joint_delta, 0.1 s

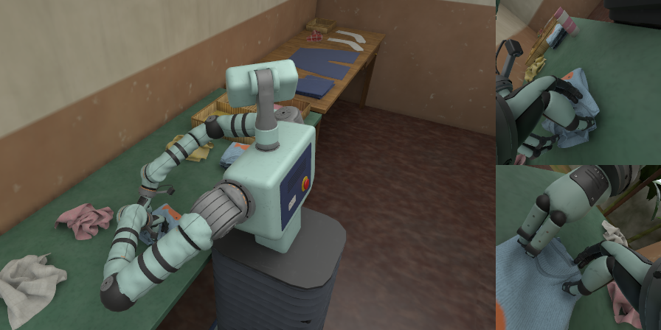R joints 80 17 -88 70 108 -41 -17, 465 117 31, 0 0 -100, 5 100 0, 40, tips 13 12 104, 18 65 105, 4 66 106. L joints 36 54 -49 113 94 -66 -16, 380 130 31, 0 0 -100, -9 100 0, 40, tips 13 -13 104, 18 -66 106, 3 -66 105. Torso joints 252. Base. Camera -301 764 1016, 37 -71 -60, -88 -48 2

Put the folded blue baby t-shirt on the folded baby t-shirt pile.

R496499501497499501496501t500500500i500500500m500500500 L498498499497498501497500t500500500i500500500m500500500 B500500500
